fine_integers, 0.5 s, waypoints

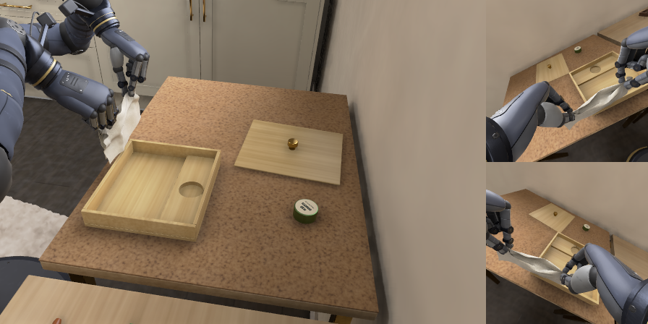R 457 -5 137, 7 27 -96, 97 -25 0, 0, tips 16 40 123, 16 55 124, 7 45 63, -10 42 56, -22 42 52. L 496 135 137, -9 -26 -96, -95 31 0, 0, tips 15 -37 126, 17 -52 126, 6 -45 64, -10 -43 57, -22 -41 51. Base. Camera 619 -695 557, 14 78 -61, 99 -14 5
45725,-540,13719,-23336,-18102,-3304,0,1571,4025,12255,1632,5526,12407,673,4470,6333,-972,4244,5627,-2183,4184,5153,49572,13529,13746,17087,-23488,2396,0,1529,-3741,12614,1675,-5154,12556,646,-4470,6364,-1031,-4281,5682,-2181,-4150,5112,0,0,0

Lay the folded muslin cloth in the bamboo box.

42108,-10010,10734,-23345,-18104,-3235,0,1575,4280,12166,1683,5267,12315,665,4449,6406,-976,4232,5636,-2171,4162,5200,45987,4125,10759,17076,-23487,2408,0,1634,-5179,12165,1852,-4018,12168,647,-4467,6373,-1042,-4289,5691,-2138,-4148,5108,1,0,1
